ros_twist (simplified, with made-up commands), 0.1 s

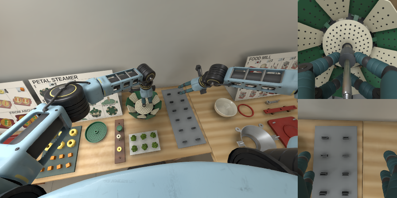R 495 -320 174, 42 2 -91, 4 -100 0, 112, tips 18 -66 131, 19 65 131, -19 65 132, -19 -65 131. L 491 -52 115, 0 1 -100, 100 1 0, 17, tips 19 16 129, 19 -17 130, -19 -5 127, -19 5 126. Base. Head -9 57. Camera 123 -13 705, 53 -8 -84, -15 -99 0

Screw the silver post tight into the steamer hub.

right_twist: {linear: {x: 0.000, y: 0.000, z: 0.000}, angular: {x: 0.00, y: 0.00, z: 0.00}}
right_gripper: {position: 0.112}
right_thumb: {thumb_x: 0.000, thumb_y: 0.000, thumb_z: 0.000}
right_index: {index_x: 0.000, index_y: 0.000, index_z: 0.000}
right_middle: {middle_x: 0.000, middle_y: 0.000, middle_z: 0.000}
right_ring: {ring_x: 0.000, ring_y: 0.000, ring_z: 0.000}
left_twist: {linear: {x: 0.008, y: 0.004, z: 0.013}, angular: {x: 0.04, y: 0.00, z: 0.03}}
left_gripper: {position: 0.003}
left_thumb: {thumb_x: -0.003, thumb_y: 0.138, thumb_z: 0.100}
left_index: {index_x: -0.010, index_y: -0.188, index_z: 0.198}
left_middle: {middle_x: 0.000, middle_y: -0.141, middle_z: 0.143}
left_ring: {ring_x: 0.000, ring_y: 0.138, ring_z: 0.142}
cmd_vel: {linear: {x: 0.000, y: 0.000}, angular: {z: 0.00}}
head: {pan: 0.00, tilt: 0.00}
